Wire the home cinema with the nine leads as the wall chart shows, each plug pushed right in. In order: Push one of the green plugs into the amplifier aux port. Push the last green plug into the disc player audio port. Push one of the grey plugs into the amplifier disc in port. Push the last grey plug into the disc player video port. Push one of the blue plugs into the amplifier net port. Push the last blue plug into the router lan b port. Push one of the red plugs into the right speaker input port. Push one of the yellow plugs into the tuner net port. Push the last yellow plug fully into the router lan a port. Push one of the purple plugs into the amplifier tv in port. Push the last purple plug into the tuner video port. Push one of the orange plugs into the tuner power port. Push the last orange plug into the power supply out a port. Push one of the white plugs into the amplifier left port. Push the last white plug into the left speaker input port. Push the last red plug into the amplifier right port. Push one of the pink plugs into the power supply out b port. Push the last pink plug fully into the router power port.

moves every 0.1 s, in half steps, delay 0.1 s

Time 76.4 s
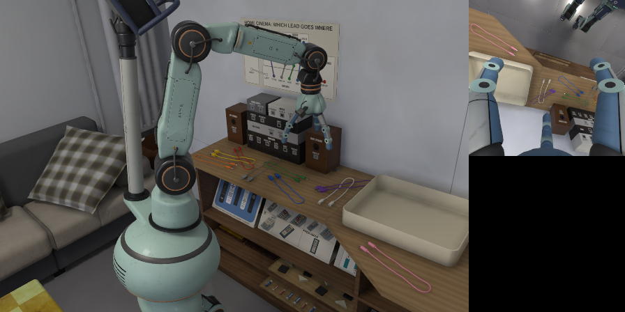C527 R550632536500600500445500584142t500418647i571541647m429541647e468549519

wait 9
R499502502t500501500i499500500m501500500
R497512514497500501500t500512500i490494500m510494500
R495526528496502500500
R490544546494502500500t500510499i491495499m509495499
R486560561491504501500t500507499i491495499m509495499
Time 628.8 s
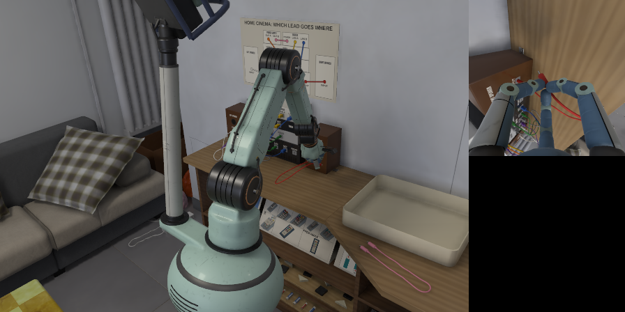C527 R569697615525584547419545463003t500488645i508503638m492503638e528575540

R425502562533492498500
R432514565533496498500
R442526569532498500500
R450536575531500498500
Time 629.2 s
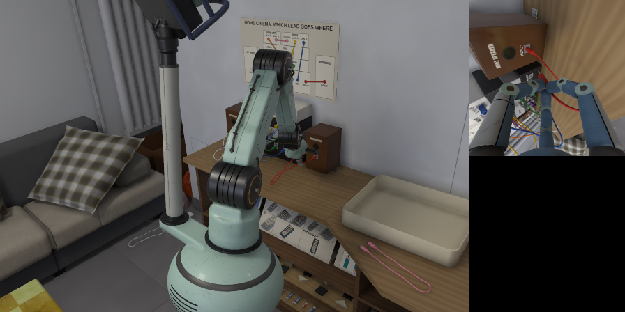C527 R553697629523570568422555470003t500488645i508503638m492503638e523578546

R458542576530502495500
R467548571528502496500
R475548566524502495500
R488542560519502495500
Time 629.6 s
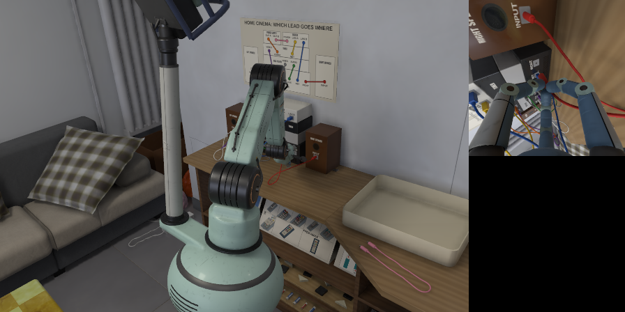C527 R544705645526553581423562483003t500488645i508503638m492503638e520592558

R500536554517502496500
R506530543512502496500
R509524536510502497500
R510514528507502499500
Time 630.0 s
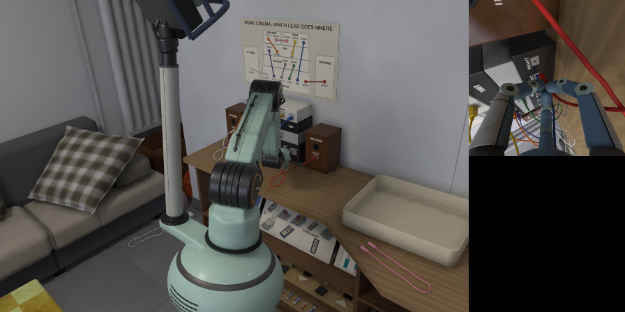C527 R543712657529543586426566492003t500488645i508503638m492503638e519607566

R509510521505502498500
hold
R501502503
hold
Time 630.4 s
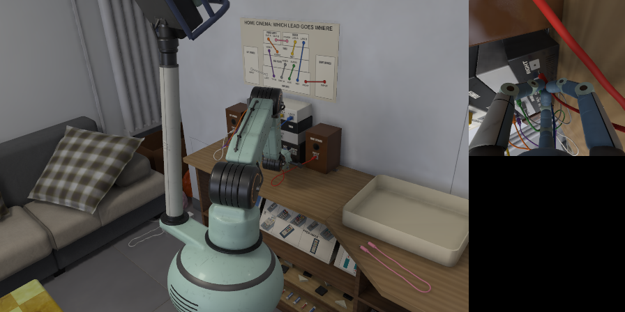C527 R545714661530539587426568496003t500488645i508503638m492503638e519612568

hold
R503500503500502500500
R509500506503504499500
R510500508503504497500
R510500508503504497500
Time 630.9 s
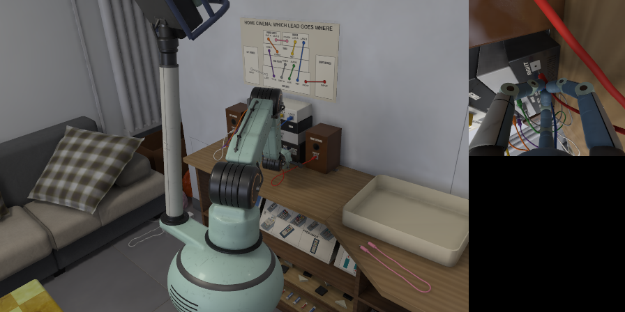C527 R545714662532538587427568497003t500488645i508503638m492503638e519613568

R508500507
R505500504500502500500
R505500504
R505500504
